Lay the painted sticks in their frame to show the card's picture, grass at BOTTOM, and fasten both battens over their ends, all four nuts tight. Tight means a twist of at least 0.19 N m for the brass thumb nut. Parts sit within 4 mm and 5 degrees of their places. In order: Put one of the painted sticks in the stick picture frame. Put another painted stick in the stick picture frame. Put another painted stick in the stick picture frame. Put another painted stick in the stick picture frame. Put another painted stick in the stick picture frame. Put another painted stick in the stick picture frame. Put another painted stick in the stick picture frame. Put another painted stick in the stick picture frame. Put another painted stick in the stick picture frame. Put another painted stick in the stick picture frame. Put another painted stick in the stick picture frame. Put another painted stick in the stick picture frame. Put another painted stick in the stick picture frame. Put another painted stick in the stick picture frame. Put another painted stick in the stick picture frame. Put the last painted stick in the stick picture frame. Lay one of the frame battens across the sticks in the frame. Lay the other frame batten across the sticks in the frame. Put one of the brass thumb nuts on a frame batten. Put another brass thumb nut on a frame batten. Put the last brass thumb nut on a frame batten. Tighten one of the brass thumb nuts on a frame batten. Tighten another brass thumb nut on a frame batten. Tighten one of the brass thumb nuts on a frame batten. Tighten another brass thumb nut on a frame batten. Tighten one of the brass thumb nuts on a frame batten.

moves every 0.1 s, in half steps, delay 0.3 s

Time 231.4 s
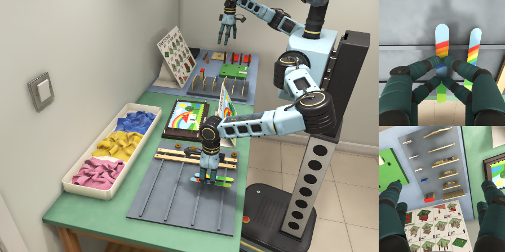C534 R551617646501600500453500412112t519434631i519566631m481566631r481434631e619594656 L518681444501600499520500598001t519509629i519491629m481491629r481508629e585595419

L461486614502498501500
L460488618502498501500
L458492617
L458496617t500487493i500521488m500522487r500478487
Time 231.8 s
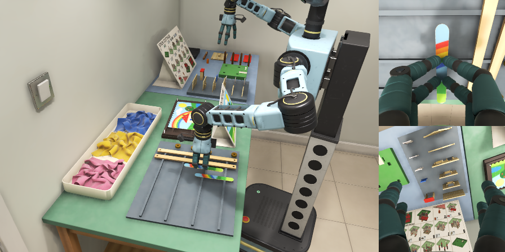C534 R550617646501600500453500412112t519434631i519566631m481566631r481434631e619594656 L512678461501600499520501598001t519509629i519491629m481491630r481508629e574597420

L458500617501498502500
L458500617
L458502617
L459502619502498501500e408508585
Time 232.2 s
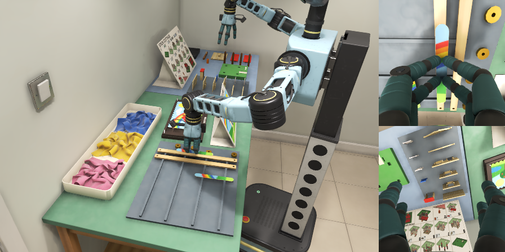C534 R550617646501600500453500412112t519434631i519566631m481566631r481434631e619594656 L503677482501600499519500598001t519509629i519491629m481491630r481508629e555599427

L460502616e418502589
L458502609499498502500
L461502597
L469502585501498502500
